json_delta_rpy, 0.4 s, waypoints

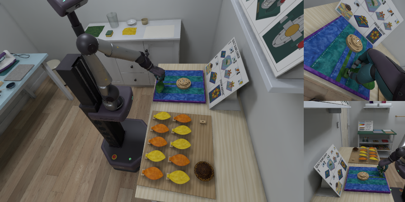R 356 213 74, 5 -7 -100, 100 1 5, 3, tips 15 35 125, 15 60 126, 7 45 62, -10 43 55, -22 42 51. Base. Camera 514 -606 883, -18 60 -78, 98 16 -11

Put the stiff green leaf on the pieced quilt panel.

{"arm": {"position": {"x": -1.3, "y": -2.4, "z": -10.0}, "rotation": {"roll": 0.5, "pitch": -0.7, "yaw": -0.3}, "grip": 0.00, "thumb": {"thumb_x": 1.5, "thumb_y": 15.4, "thumb_z": -5.4}, "index": {"index_x": 2.3, "index_y": -14.4, "index_z": -5.1}, "middle": {"middle_x": 0.0, "middle_y": 0.0, "middle_z": -0.1}, "ring": {"ring_x": -0.3, "ring_y": -0.6, "ring_z": 0.1}, "little": {"little_x": 0.4, "little_y": 0.0, "little_z": -0.1}}, "base": {"forward": -0.2, "left": -0.2, "turn_left": 0.0}}
